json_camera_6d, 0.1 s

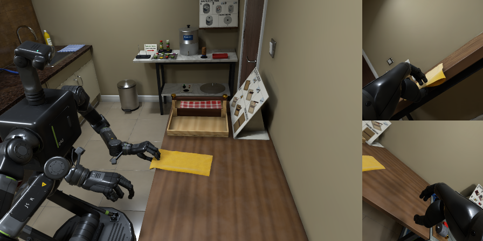R -200 254 829, 38 78 49, 92 -32 -22, 47, tips 15 15 125, 24 78 126, 7 78 126, -10 40 66, -21 39 59. L -127 195 1256, 80 56 21, -58 63 52, 9, tips 16 -36 123, 24 -61 125, 6 -61 124, -10 -40 65, -21 -39 59. Base. Camera 833, -4 -84 -54
{"right": {"position": [-0.200, 0.254, 0.829], "rotation": [0.013, -0.537, 0.843, 0.924, -0.315, -0.215], "gripper": 0.047, "thumb": [0.015, 0.015, 0.125], "index": [0.024, 0.078, 0.126], "middle": [0.007, 0.078, 0.126], "ring": [-0.010, 0.040, 0.066], "little": [-0.021, 0.039, 0.059]}, "left": {"position": [-0.127, 0.195, 1.256], "rotation": [-0.164, 0.537, -0.828, -0.578, 0.627, 0.521], "gripper": 0.009, "thumb": [0.016, -0.036, 0.123], "index": [0.024, -0.061, 0.125], "middle": [0.006, -0.061, 0.124], "ring": [-0.010, -0.040, 0.065], "little": [-0.021, -0.039, 0.059]}, "base": [0.000, 0.000, 0.000]}

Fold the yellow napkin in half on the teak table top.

{"right": {"position": [-0.200, 0.254, 0.829], "rotation": [0.013, -0.537, 0.843, 0.924, -0.315, -0.215], "gripper": 0.047, "thumb": [0.015, 0.015, 0.125], "index": [0.024, 0.078, 0.126], "middle": [0.007, 0.078, 0.125], "ring": [-0.010, 0.041, 0.066], "little": [-0.021, 0.039, 0.059]}, "left": {"position": [-0.129, 0.195, 1.257], "rotation": [-0.164, 0.536, -0.828, -0.533, 0.658, 0.532], "gripper": 0.000, "thumb": [0.016, -0.044, 0.121], "index": [0.023, -0.055, 0.124], "middle": [0.006, -0.056, 0.123], "ring": [-0.010, -0.040, 0.062], "little": [-0.020, -0.039, 0.056]}, "base": [0.000, 0.000, 0.000]}
